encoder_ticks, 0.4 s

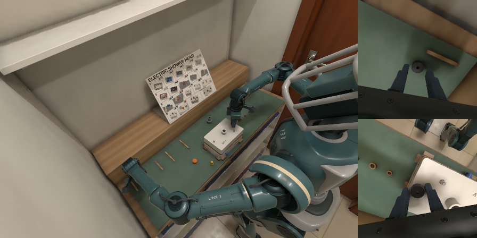R joints 90 30 -93 111 -91 87 -138, 397 -75 131, 0 0 -100, -62 79 1, 34. L joints 75 58 -83 54 -93 81 98, 520 517 50, -1 0 -100, 98 20 -1, 35. Torso joints 380. Base. Camera 48 534 936, 56 -38 -74, -66 -74 -13
3072,2392,991,3307,1014,3038,482,34,2899,2704,1099,2668,991,2964,3164,35,380,0,0,2048

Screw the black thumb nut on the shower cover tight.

3072,2392,991,3307,1014,3038,481,26,2899,2704,1100,2668,991,2964,3164,35,380,0,0,2048
